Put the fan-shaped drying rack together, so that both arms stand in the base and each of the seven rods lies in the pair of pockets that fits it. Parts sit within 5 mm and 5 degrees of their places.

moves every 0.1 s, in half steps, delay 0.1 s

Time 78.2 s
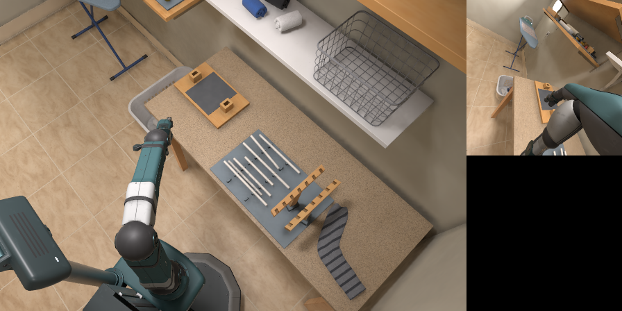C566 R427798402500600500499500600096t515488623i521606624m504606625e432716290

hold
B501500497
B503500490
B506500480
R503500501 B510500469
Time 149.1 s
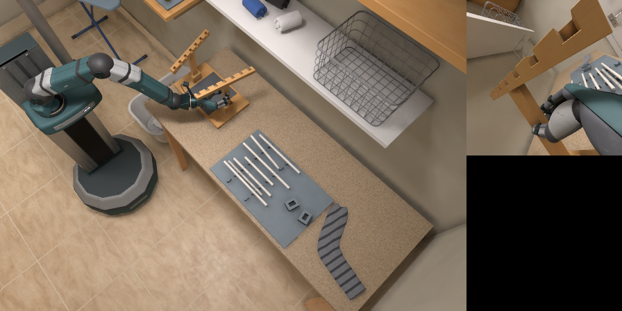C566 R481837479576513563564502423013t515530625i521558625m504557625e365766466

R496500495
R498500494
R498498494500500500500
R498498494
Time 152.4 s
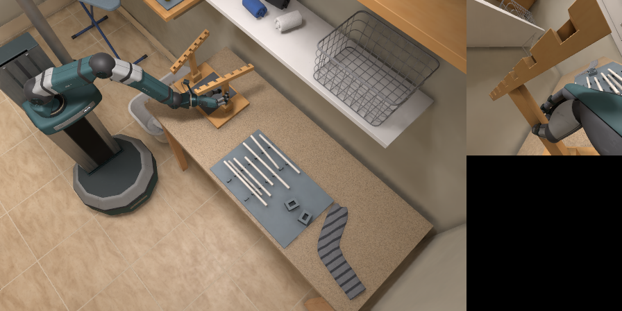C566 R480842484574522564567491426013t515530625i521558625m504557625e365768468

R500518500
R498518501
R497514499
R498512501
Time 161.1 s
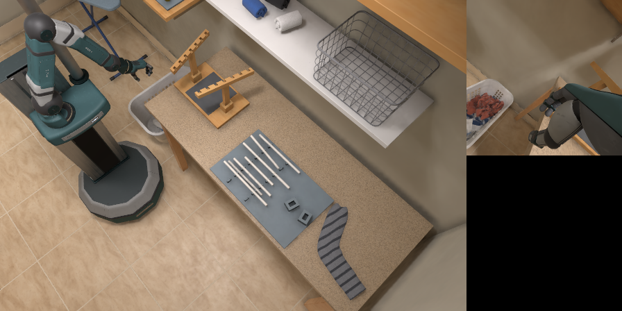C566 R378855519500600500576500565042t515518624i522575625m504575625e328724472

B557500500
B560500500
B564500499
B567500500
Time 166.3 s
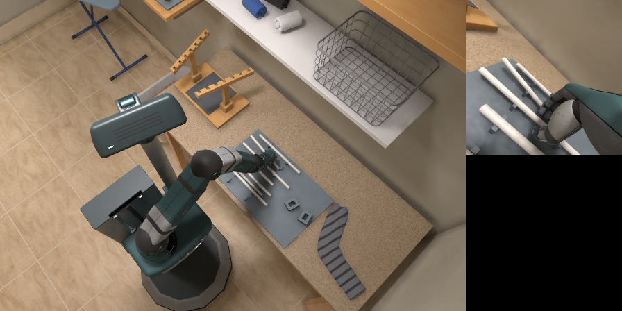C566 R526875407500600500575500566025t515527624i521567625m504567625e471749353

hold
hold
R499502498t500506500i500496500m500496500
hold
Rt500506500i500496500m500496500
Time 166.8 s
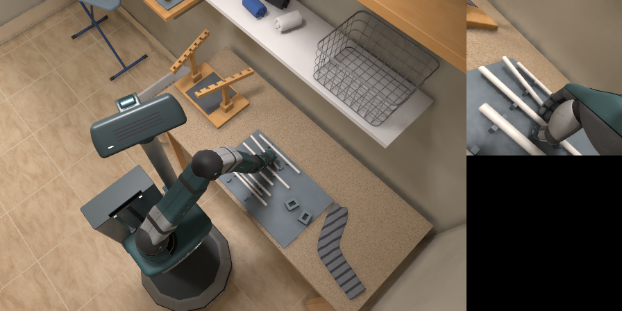C566 R526876407500600500575500566024t515527625i521567625m504567625e471749353

Rt500505500i500495500m500496500
Rt500505500m500496500
Ri500495500m500496500
Rt500505500i500495500m500496500
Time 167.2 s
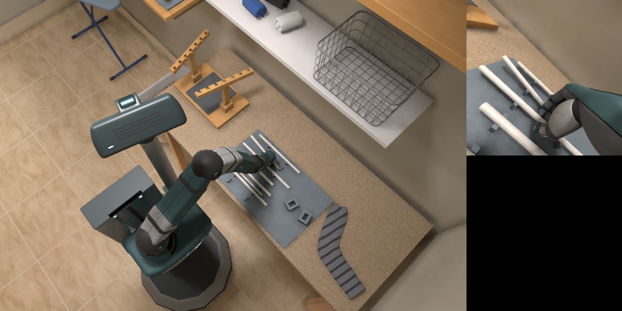C566 R526876406500600500575500566012t515534625i521561625m504561625e471749353

Rt500500499i501500500m500495500
Rt500504498i500498499m500500499
R499502498t501509497i500496498m500499499
Rt501513496i499494497
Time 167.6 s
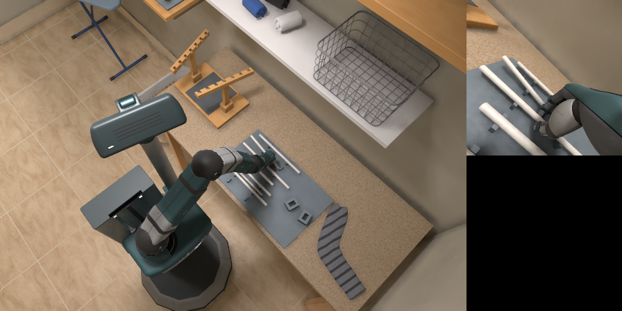C566 R526876406500600500575500566009t515535625i521559625m504559626e471749353

Rt501511497i499494498m500497499
hold
Rt501509497
R500496500i500493498
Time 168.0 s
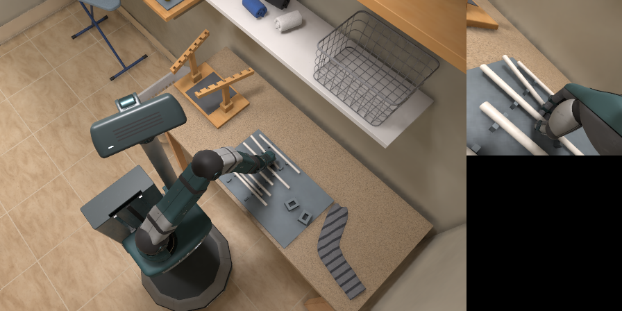C566 R526876406500600500575500566007t515537624i521559625m504560625e471749353

R502492499
R500484500
R500478500
R499464498
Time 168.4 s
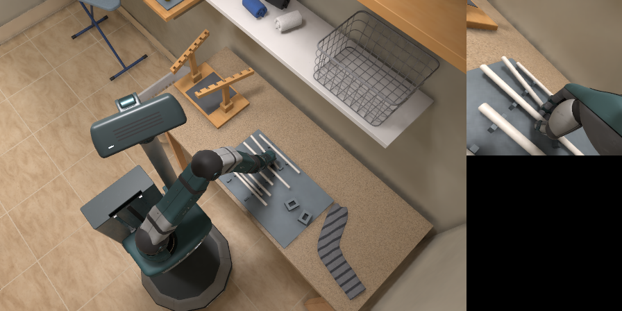C566 R526875406500600500575500566007t515537624i521559625m504560625e471748353

R499446498
R503430501
R507420508500500500500
R514418514
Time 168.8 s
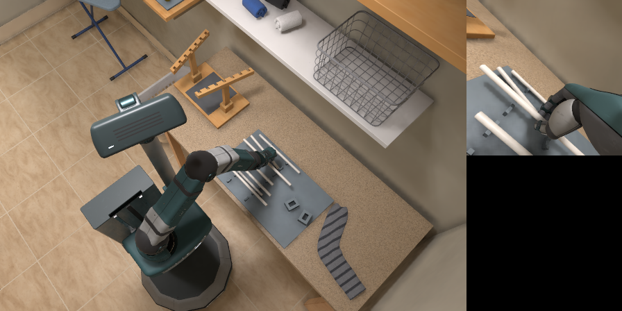C566 R526864406500600500575500566007t515537624i521559625m504560625e466742349

R522418518501500497500
R527422522
R531428525501500497500
R535432532503500497500
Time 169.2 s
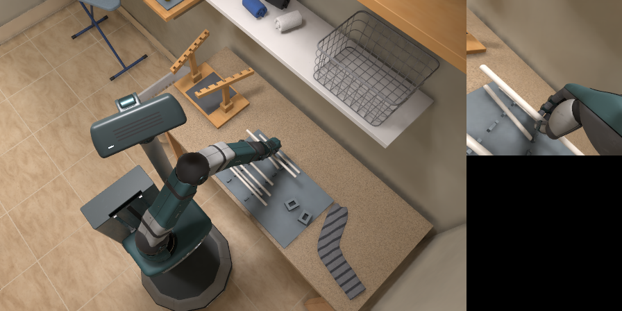C566 R531847410501600501575498566007t515537624i521559625m504560625e462736345

R542436538503500497500
R546442543503500497500
R549444546505500496500
R547446546504500494500
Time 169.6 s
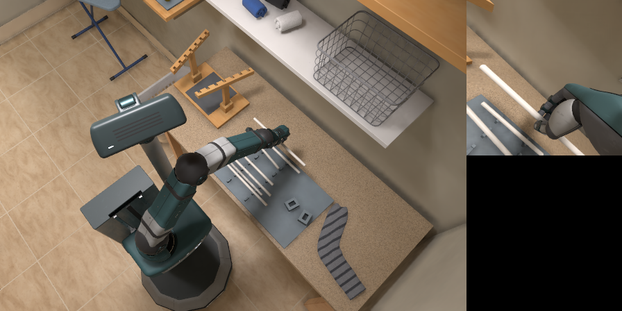C566 R539834418503600503575496566007t515537624i521559625m504560625e462736345

R547450546504500494500
R550456548504500494500
R554460548504500494500
R554464546504500494500
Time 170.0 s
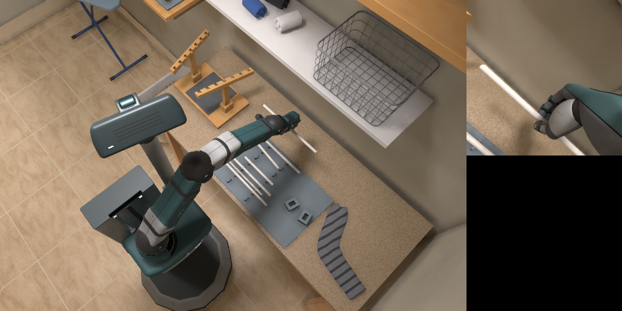C566 R550823428506600506575491566007t515537624i521559625m504560625e466741349

R547470540504500494500
R538478533505500496500
R526484524
R516492515t501508498m500496498
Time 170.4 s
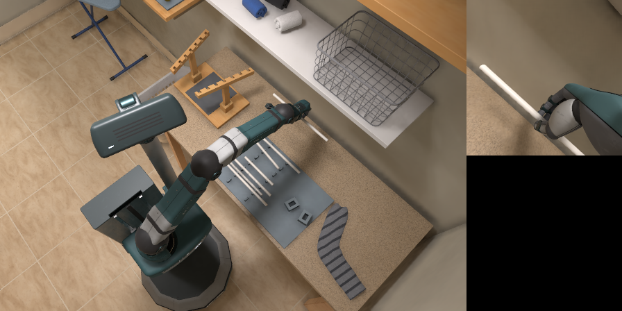C566 R560817436509599508575488566007t515537624i521559625m504560625e471749353

R507496506501500497500
R500498500
hold
hold
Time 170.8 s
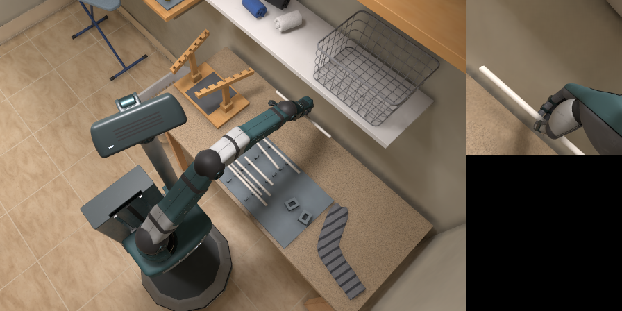C566 R562816438510599509574486565007t515537624i521559625m504559625e472752355

hold
R494498507501500502500
R487496511503500501500
R485496512503500501500
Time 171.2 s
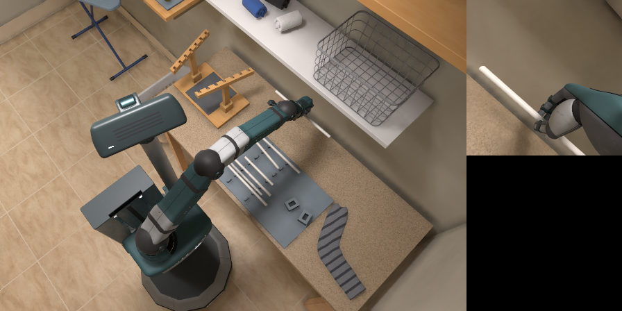C566 R561815439510599509575486565007t515537624i521558625m504559625e472752355

R485496510503500501500
R483496513
R483496513503500501500
R488498509501500502500
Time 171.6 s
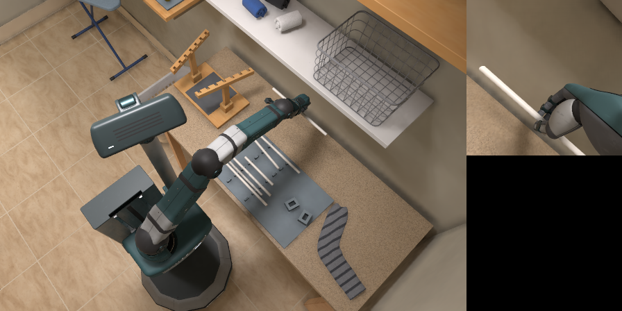C566 R558815442509599511574486565007t515537624i521558625m504559625e471751355

hold
hold
hold
hold
B495500500
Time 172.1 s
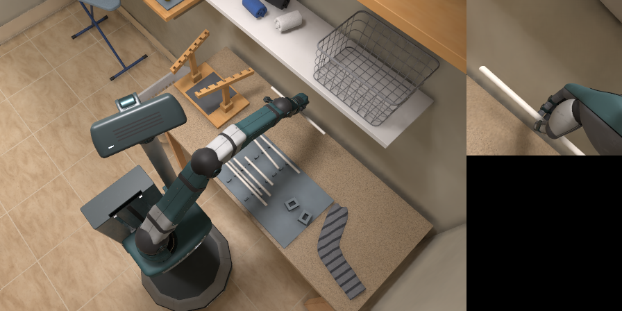C566 R557815443508599511575486565007t515537624i521558625m504559625e470751356

B487500500
B478500500
B469500501
B460500501
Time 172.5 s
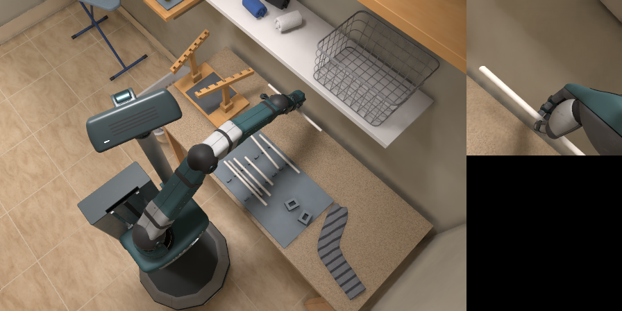C566 R553815448508599511575486565007t515537624i521558625m504559625e467751359

B451500501
B445500501
B439500501
B435500502
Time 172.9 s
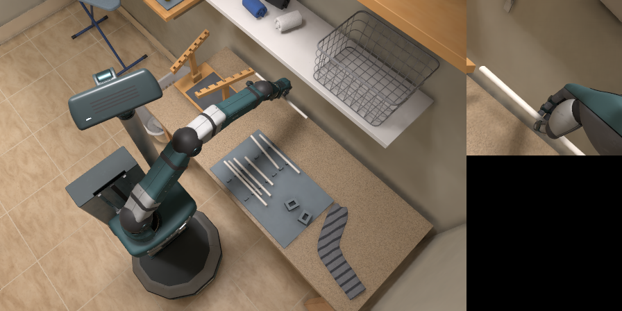C566 R539815464508599511574486565007t515537624i521558625m504559625e454751374

B431500502
B429500502
B428500501
B429500501
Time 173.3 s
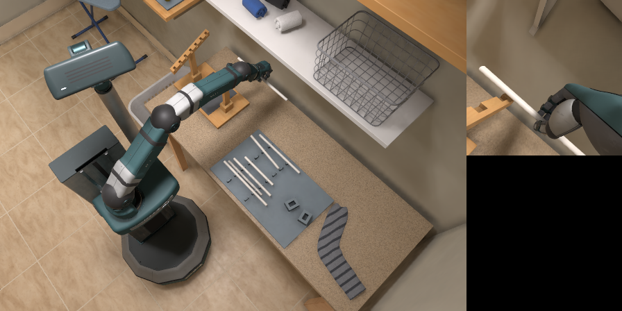C566 R519815487508599511574486566007t515537624i521558625m504559625e435751396

B430500502
B433500502
B439500502
B445500501
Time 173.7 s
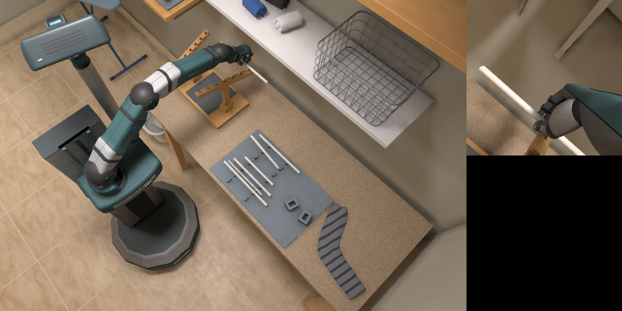C566 R499815509508599511574486566007t515537624i521558625m504559625e416751419

B451500501
B458500501
B466500501
B475500500
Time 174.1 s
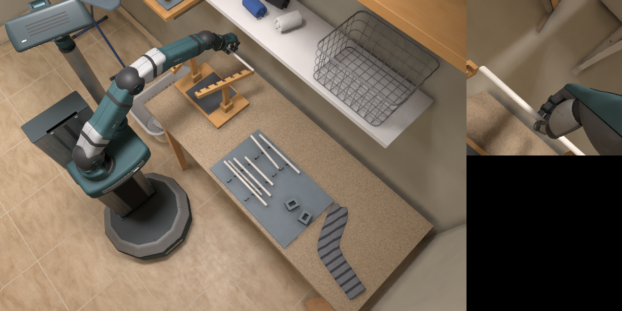C566 R486815525508599511574486566007t515537624i521558625m504559625e402751435

B485500500
hold
hold
R501500497 B500500500
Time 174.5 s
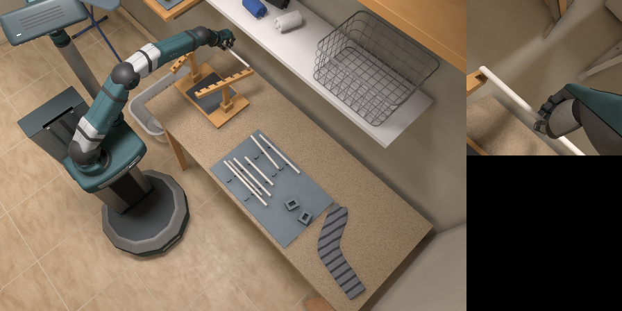C566 R482815529508599511574486566007t515537624i521558625m504559625e397751440

R498504501
R497508503
R501512502501502502500
R500512500
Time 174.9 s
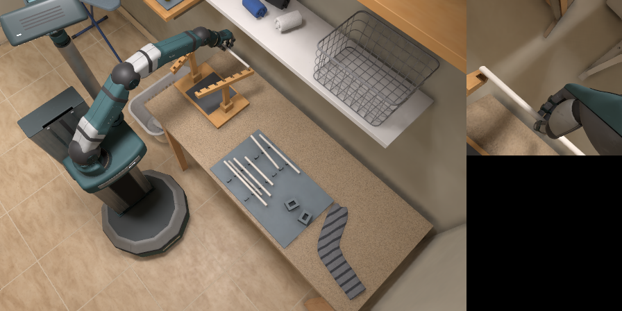C566 R482816529508599511574486566007t515537624i521558625m504559625e397751440

R498512501
R498510501
hold
R502502499
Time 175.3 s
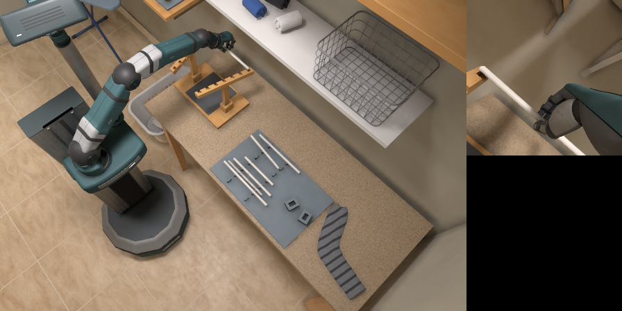C566 R482818529507599512574487566007t515537624i521558625m504559625e397752441

hold
hold
hold
R497502499502500499500
R497506499
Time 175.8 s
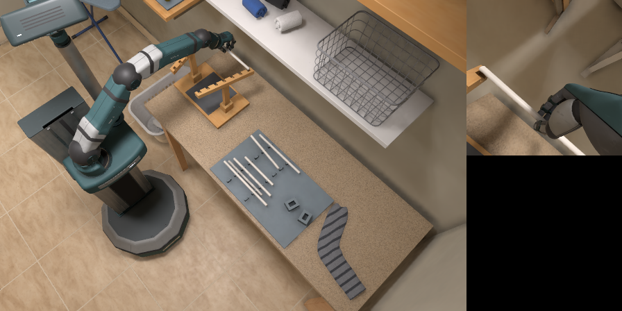C566 R483819529508599512574487566007t515537624i521558625m504559625e397752441

R498508501
R500508500
R500510500
R500510500
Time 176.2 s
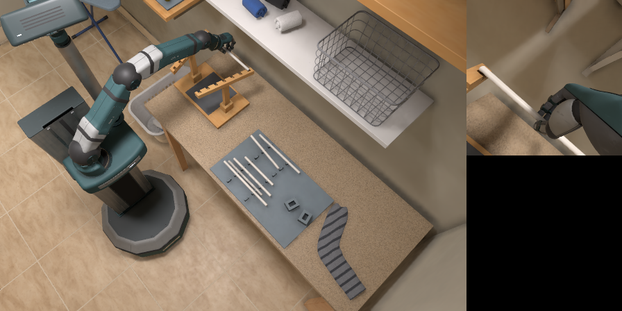C566 R482820529508599512574486565007t515537624i521558625m504559625e397752441

R500510500
R500508500
R500506500
R499504498
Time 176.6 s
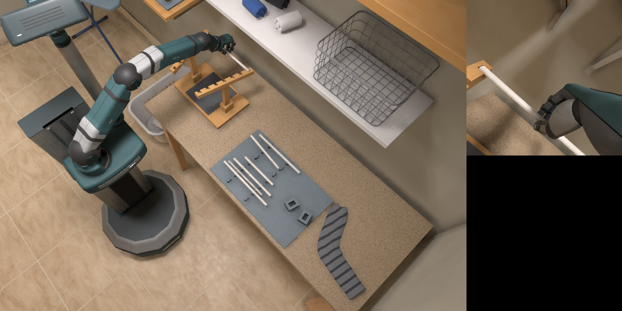C566 R482822529508599512574486566007t515537624i521558625m504559625e398753441

hold
hold
hold
R500502500t501505499i500497499m500499500
Rt500501500i500499500m500499500
